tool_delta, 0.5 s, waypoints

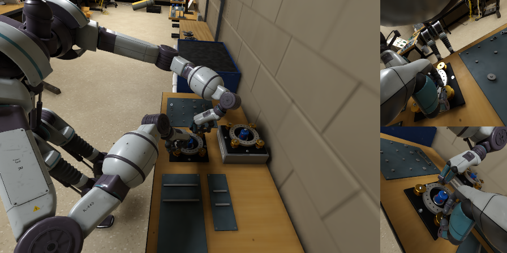R -2 701 606, -1 100 -2, 87 1 49, 7, tips 23 38 134, 28 75 135, 9 55 79. L 113 698 734, 0 100 1, 99 0 17, 6, tips 24 -39 134, 26 -76 135, 9 -54 82. Base. Camera 1554, 6 66 75, 100 -8 0

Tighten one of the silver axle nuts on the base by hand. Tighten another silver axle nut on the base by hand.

R502504500499502411499t501501500i499501500m500499513 L501504501501499411499t500500500i500499500m500499509 B500500500
